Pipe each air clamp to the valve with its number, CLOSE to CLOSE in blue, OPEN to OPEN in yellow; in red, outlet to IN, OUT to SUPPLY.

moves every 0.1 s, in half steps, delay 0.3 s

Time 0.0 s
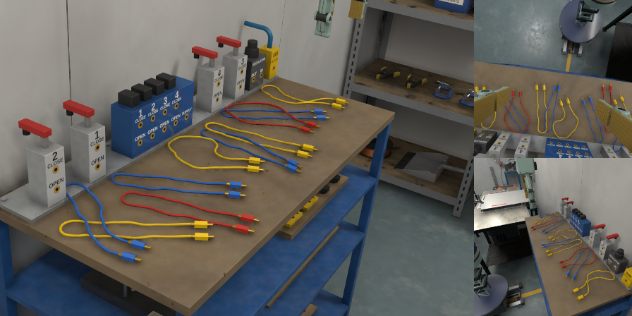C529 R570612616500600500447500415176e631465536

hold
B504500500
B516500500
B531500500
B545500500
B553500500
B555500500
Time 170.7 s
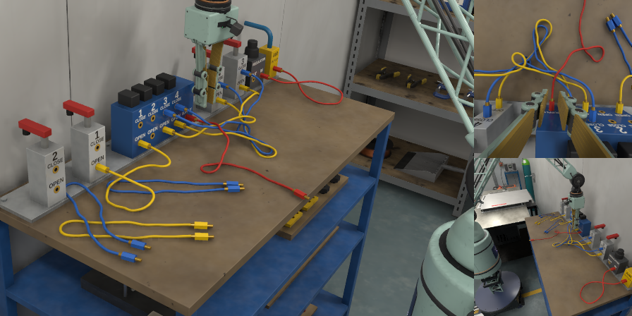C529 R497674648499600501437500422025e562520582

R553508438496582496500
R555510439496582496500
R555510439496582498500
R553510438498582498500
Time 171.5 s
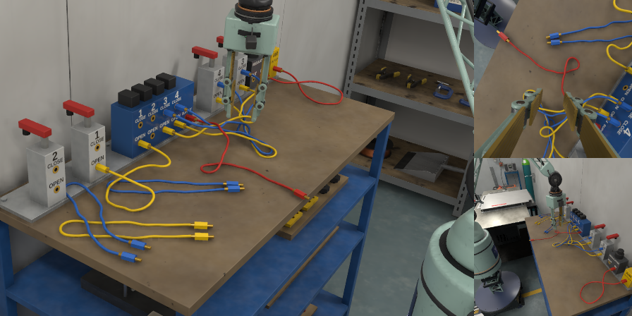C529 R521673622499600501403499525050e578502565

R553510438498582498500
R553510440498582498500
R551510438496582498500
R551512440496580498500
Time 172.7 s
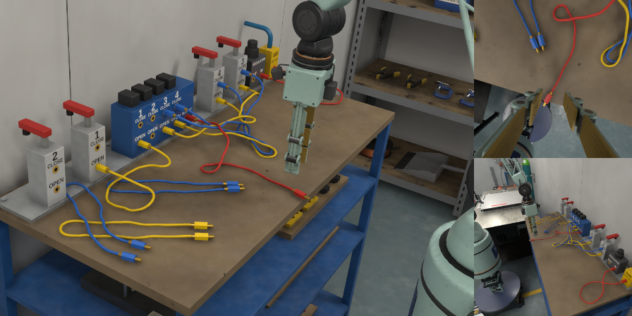C529 R553686586499600501542500591050e589493552

R502504498500502500500
R500500498500500500500
hold
hold
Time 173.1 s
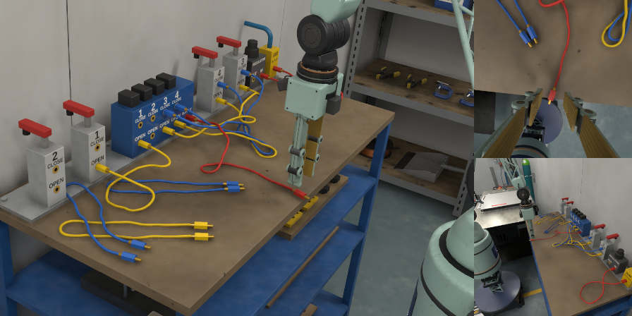C529 R556691583500600500555500584050e585495556

R500500500500482500479
R500502500500462500500
R500502500500442500500
R500502502500428500500
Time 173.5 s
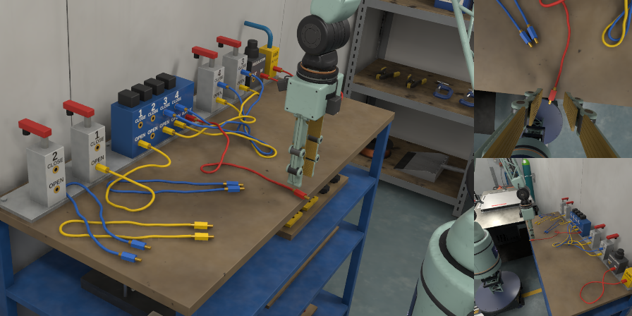C529 R556691583500600500554500584050e585495555

R500502502500420500500
R500504500500418500500
R500504500500416500500
R500504500500416500500
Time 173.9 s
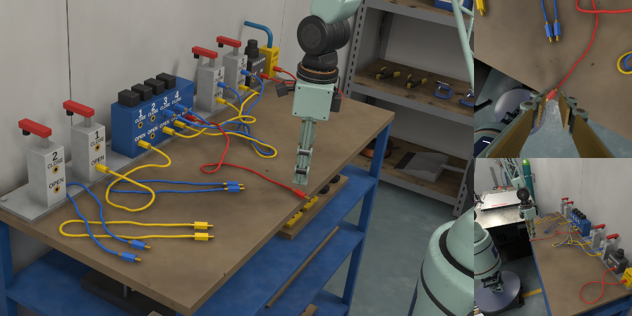C529 R556691583500600500511500599029e585495556

R500502500500416500500
R500502500500416500500
R500502500500416500500
R500504500500416500500
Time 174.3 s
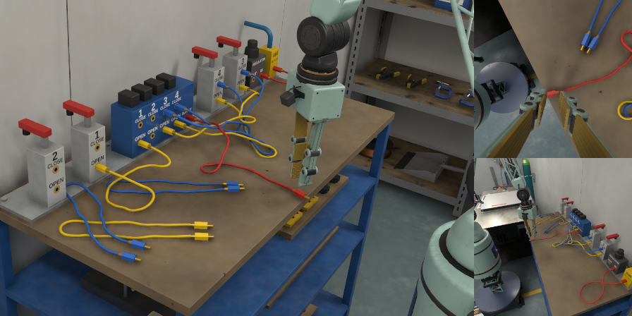C529 R556692583500600500452500588029e584496557

R500504500500416500500
R500502500500416500500
R500502502500418500500
R500502500500418500500
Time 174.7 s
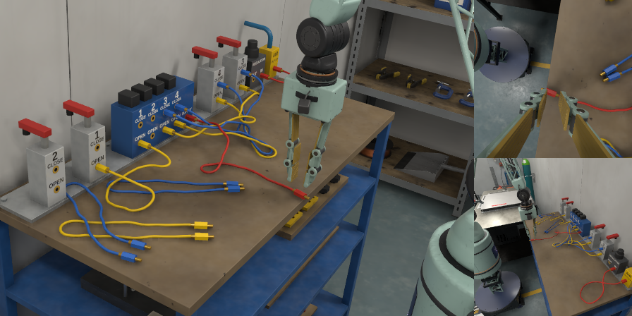C529 R556692583500600500410500543029e584496557

R500504500500416500500
R500504500500416500500
R500502502500416500500
R500502502500416500500
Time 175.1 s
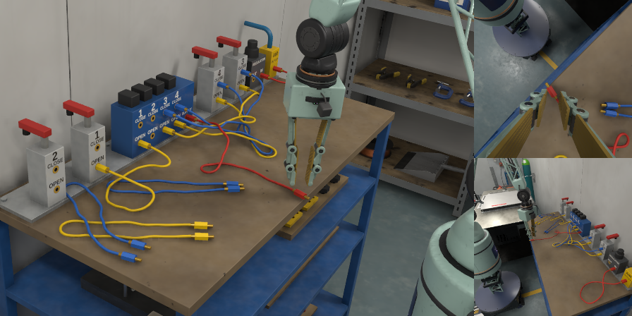C529 R556693583500600499401500483029e583496558

R500502500500418500500
R498504500500418500500
R500502500500416500500
R500502500500416500500
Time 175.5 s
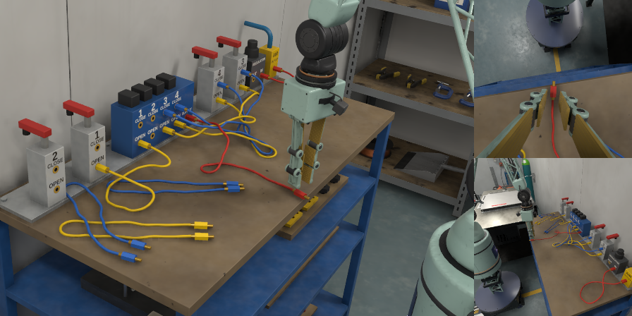C529 R556694584500600499430500429029e583497558

R500502500500416500500
R500504500500418500500
R500504500500418502500
R500502500500416502500
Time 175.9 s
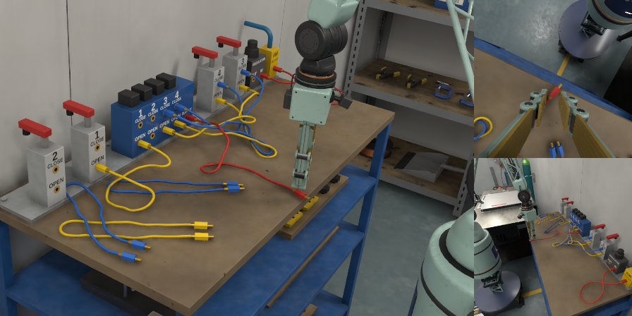C529 R556694583501600500484500401029e582497559

R500502500500416500500
R500504500500416500500
R500504500500416500500
R502502500500418500500
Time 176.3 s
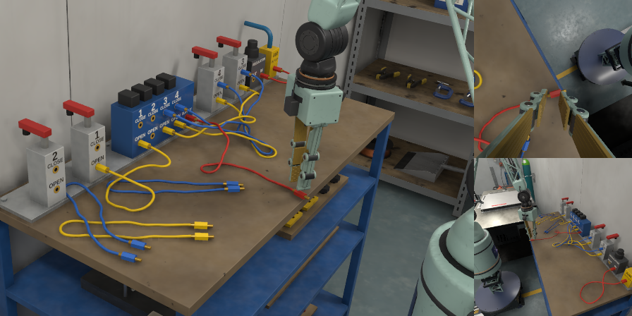C529 R556695584500600500544500410029e582498559

R500502500500416500500
R500504500500416500500
R500504500500416500500
R500502500500416500500
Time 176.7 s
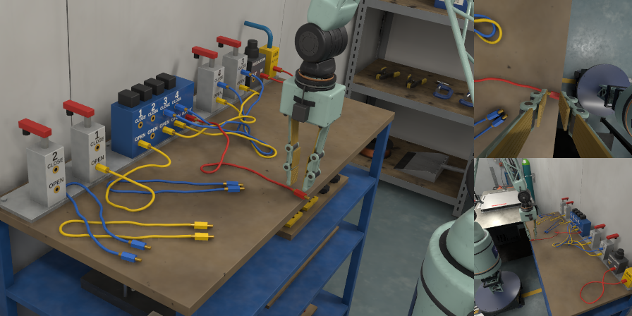C529 R556695584500600500588500452029e581498559

R500502502500418500500
R500506500500418500500
R500508500500420500500
R500516500500442502500
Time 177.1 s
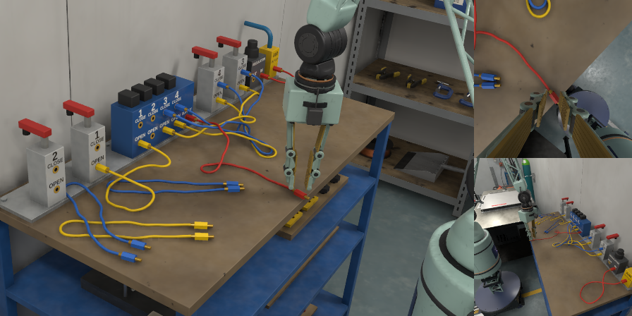C529 R556696584500600500599500512029e580498560

R500522500500470502500
R500522500500490500500
R500516500500498500472
R500508500
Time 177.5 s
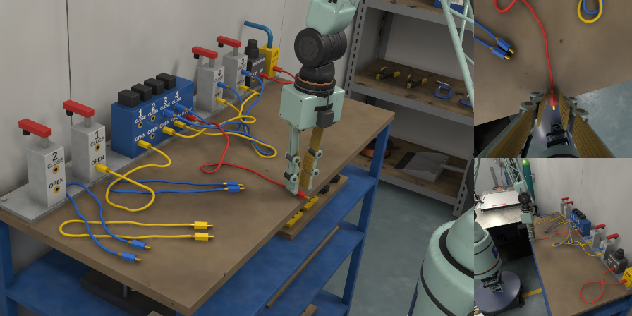C529 R556699584500600500582500557029e579500561

hold
R500500500
hold
hold
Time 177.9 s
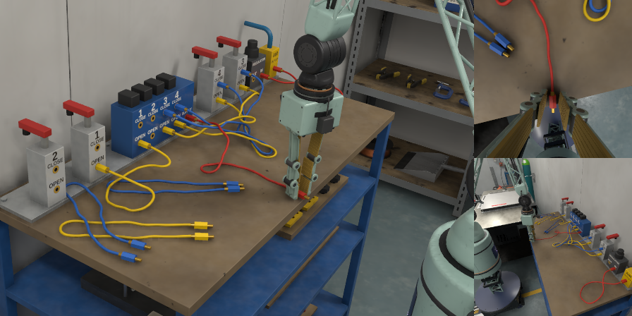C529 R556701584500600500581500559023e576502564

hold
hold
R500494500
R500484502500502500500
R499464510500510500500
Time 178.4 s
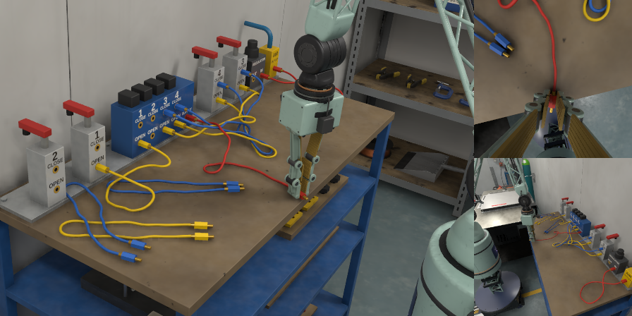C529 R556701584500600500581500559015e576502564

R500446522500520500500
R499424538500532498500
R496408554500542498500
R498400570500550498500
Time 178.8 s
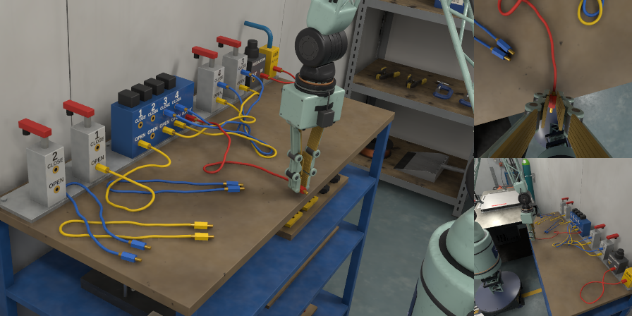C529 R556696585499600500584500555015e579500562

R496406581500554498500
R496426595500558498500
R494448605502562498500
R496474619502566498500
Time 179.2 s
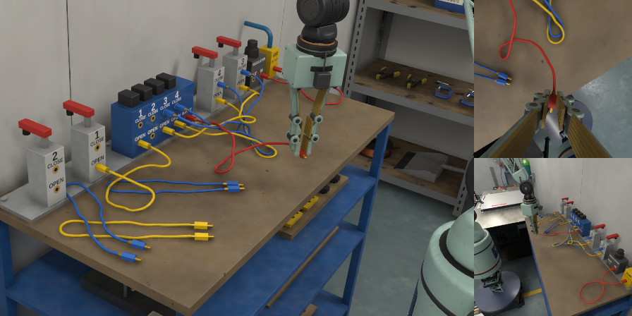C529 R555677597499600500597501526015e594491554

R494490629504568498500
R493504635504570498500
R493506637506570500500
R495506635506570500500
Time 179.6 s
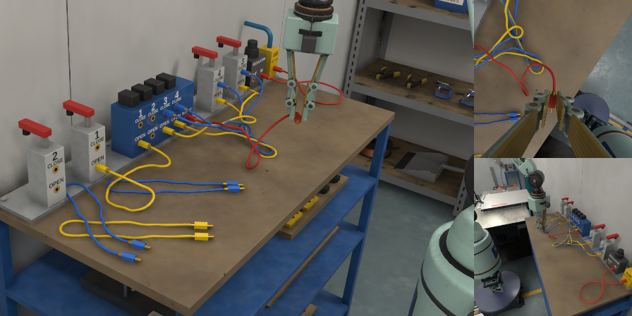C529 R554667619500600498598500480015e599491558

R495504635506570500500
R495506637506570500500
R493506637506570500500
R493506637506570500500
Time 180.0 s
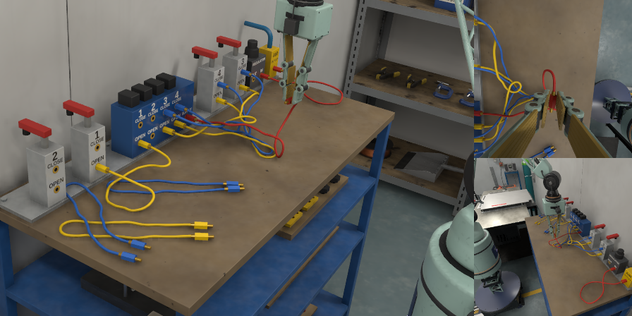C529 R552667647500600497576498435015e596500575

R495506635506570500500
R495508635506570500500
R495508635506568500500
R493508637506568500500
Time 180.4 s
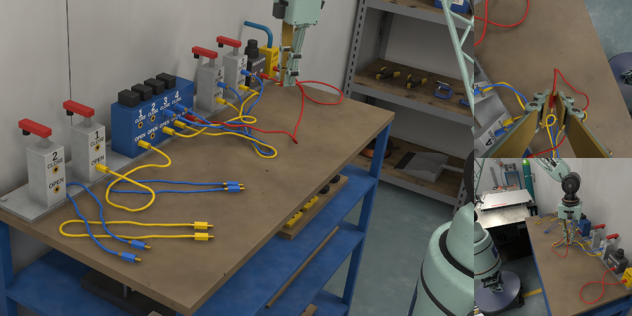C529 R550668675500600497535497406015e594510592

R493508635506568500500
R492516625506564500500
R489526611506556500500
R485544587506542500500
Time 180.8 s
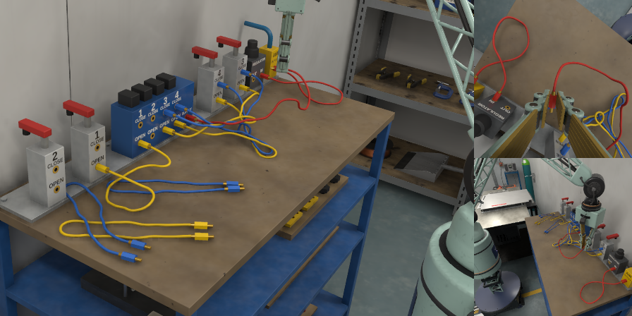C529 R549668703500600497485497401015e592525609

R481562564506528502500
R479578540506514502500
R478580524
R479570514
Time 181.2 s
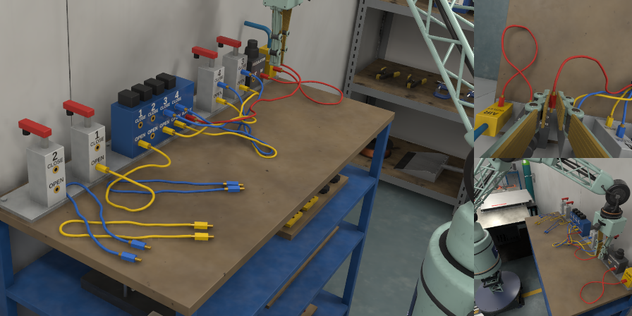C529 R546674724501600497451498413015e589543624

R485554507
R490532505
R494518502
R498506500
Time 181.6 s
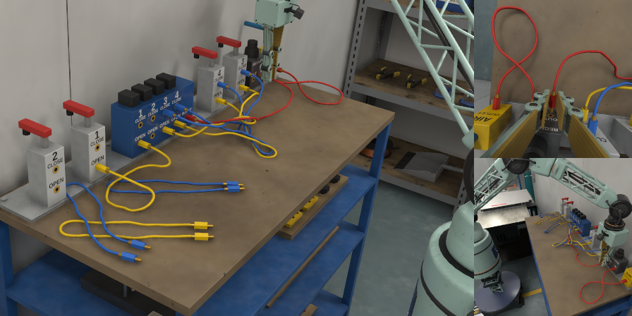C529 R542689729501600499448499415015e585554631

hold
hold
hold
R494500502
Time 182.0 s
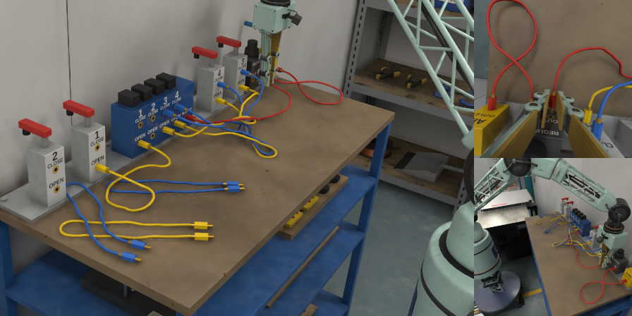C529 R541692729500600500448500415015e584556632

R489500507
R485500509
R485502509
R483500509
R481502512
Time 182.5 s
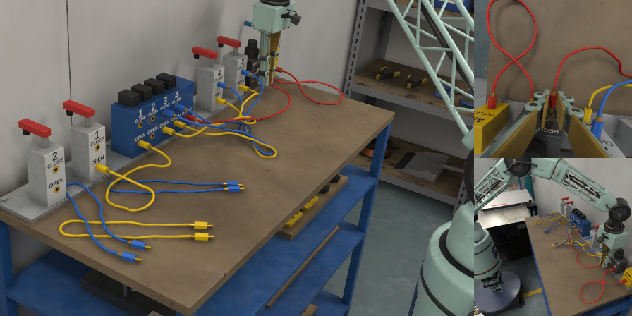C529 R540692730500600500448500415015e583557632

R477502516
R475502516
R479502516
hold
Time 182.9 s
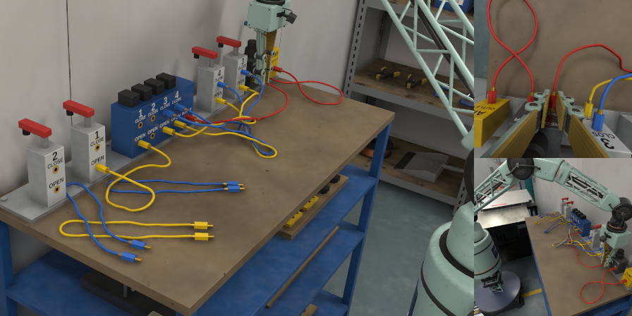C529 R537692731501600499448499415015e581561633

R487502511
hold
hold
R494502504504500504500
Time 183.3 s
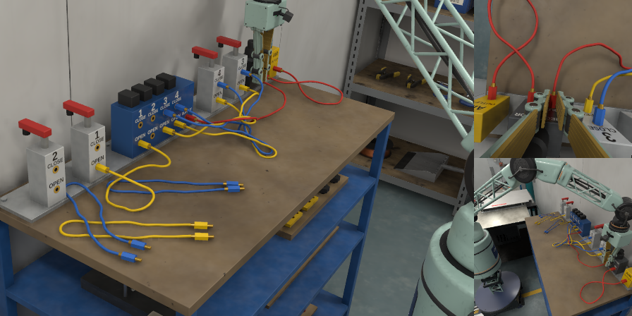C529 R536692732502600498448499415015e580564634

R502502500
R504500500
R502500500
hold
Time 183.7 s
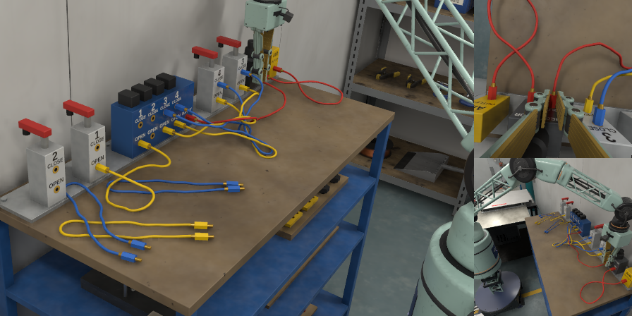C529 R536692732501600498448499415015e580563634

hold
R500500498500500500510
R500500498500500500509
hold
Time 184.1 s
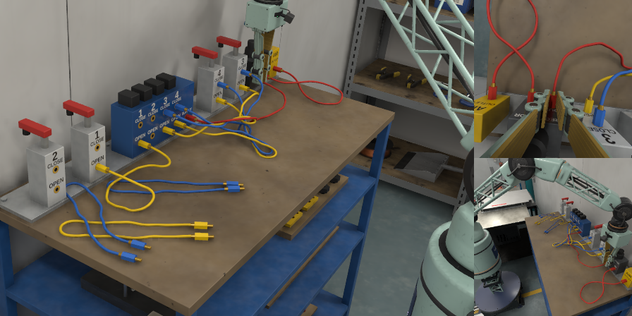C529 R536692732500600499448500415015e581561633

hold
hold
hold
R502496500
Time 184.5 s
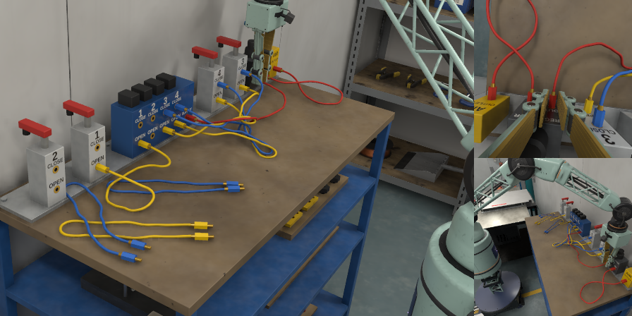C529 R536692732500600500448500415025e581561633

R502490500
R508472495
R515452491500498500500
R526432480500496500500
R534418471500492500500
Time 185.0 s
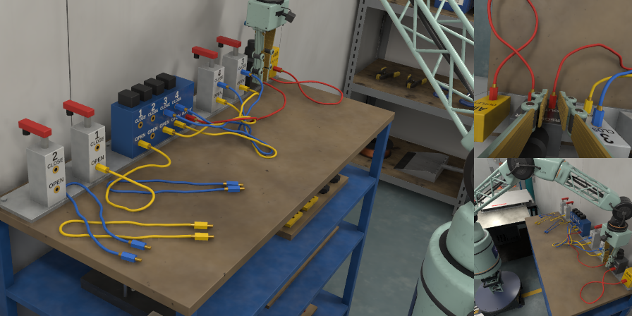C529 R537691732500600500448500415025e581560633

R528420452498486500500
R515434433498476498500
R493460412498466498525
R472482396498456498500
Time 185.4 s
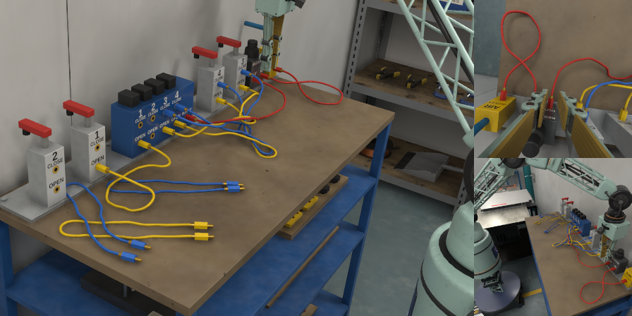C529 R542676727499600501451501413025e586549627

R456498383496450496500
R450504380496446496500
R448506378496444498500
R450506378496446498500
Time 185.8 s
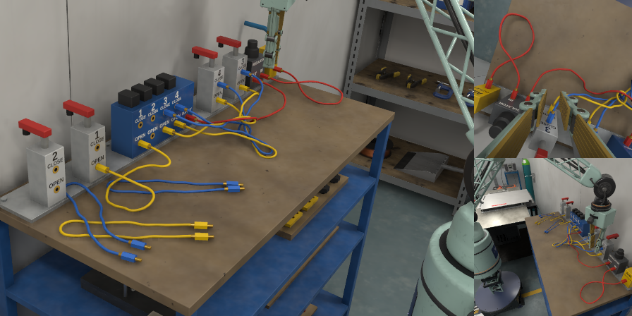C529 R540669708499600502476501403036e587532614

R450506380496446498500
R450506378496446500500
R450504380496446500500
R450506380496446500500
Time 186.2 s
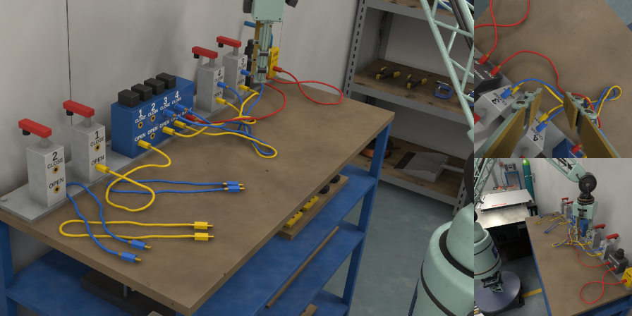C529 R530670682500600502516502401050e582521599

R448506380496446498500
R450506380496446498500
R448506378494446500500
R450506380494446500500
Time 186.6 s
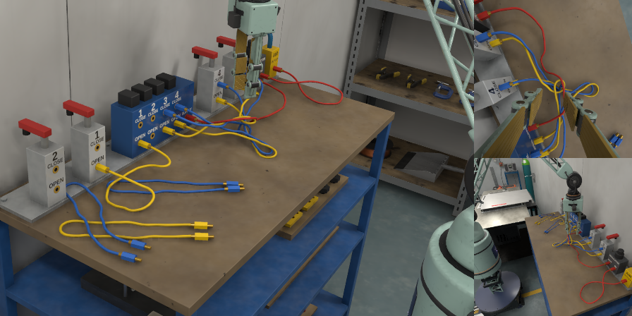C529 R520672657500600502553502415050e577513585

R450506380496446500500
R448506380496446500500
R448506380496446500500
R450508380494446500500
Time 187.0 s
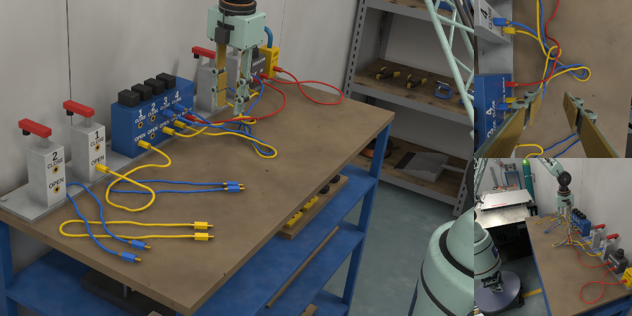C529 R510673632501600502581501442050e572508572

R450506378494446500500
R448504380496446500500
R448506380496446500500
R450508378494446500500
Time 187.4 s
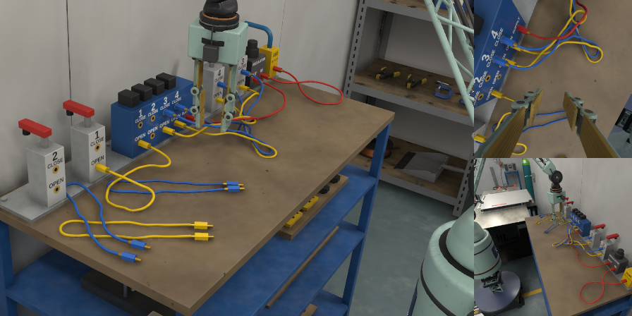C529 R500674606501600502598500478050e567505558

R450508380494446500500
R448506380494448502500
R448506378496446502500
R450506380496446500500
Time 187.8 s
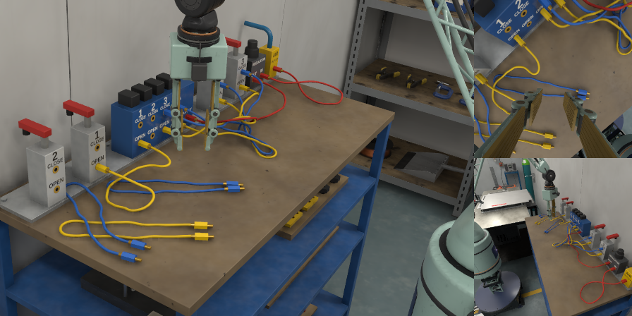C529 R490675581501600502598499517050e561503545

R448506378496446500500
R448506380494446500500
R450508382494446500500
R450512382494448502500
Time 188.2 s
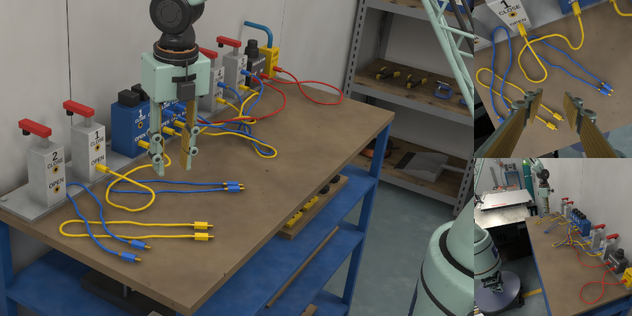C529 R480676555501600503584498554050e555503532

R453520387494450502500
R456530399496454502500
R463542417496462502500
R473552436496472502500
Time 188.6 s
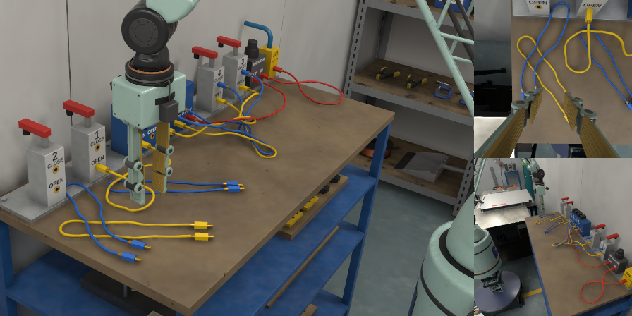C529 R471678530501600502557498582050e549505519

R483546459494480502500
R486536475494488502500
R493520487496494502500
hold
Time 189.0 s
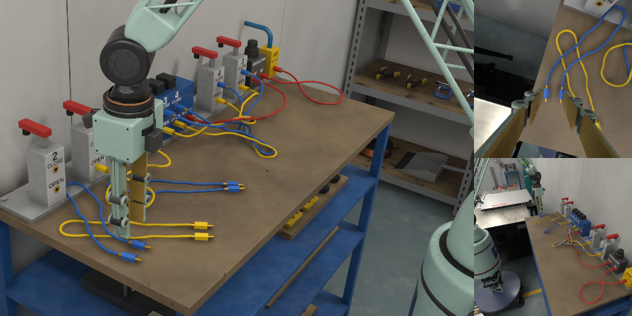C529 R464687514501600502535498594050e540511509

hold
hold
hold
R502510500500500500479
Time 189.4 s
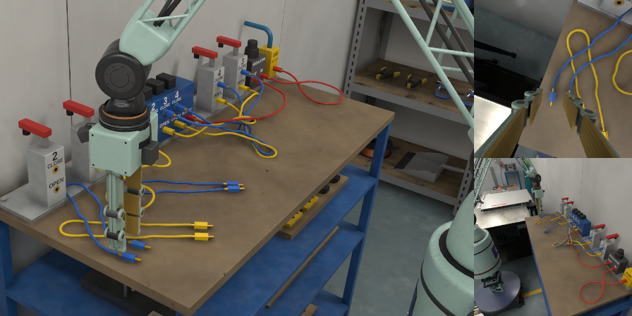C529 R463691512500600501530499595050e536514508

R502518498
R504532498
R504536498
R502536500
